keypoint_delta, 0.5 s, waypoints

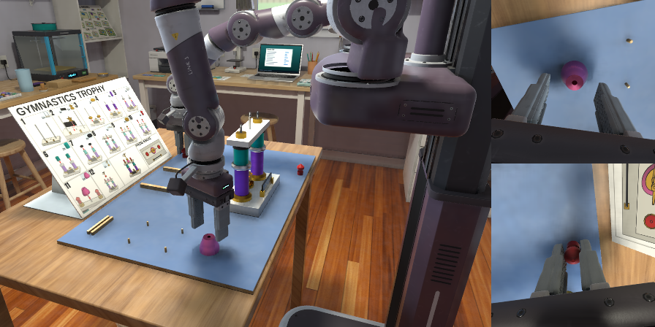R -205 436 1105, 0 100 0, -94 0 34, 21. L -74 405 604, 0 100 0, -77 0 64, 58. Base. Camera 471, 0 40 92, 100 0 0

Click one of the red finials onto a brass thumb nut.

R500500500481499507519499493 L500506500500499500500499500 B500500500
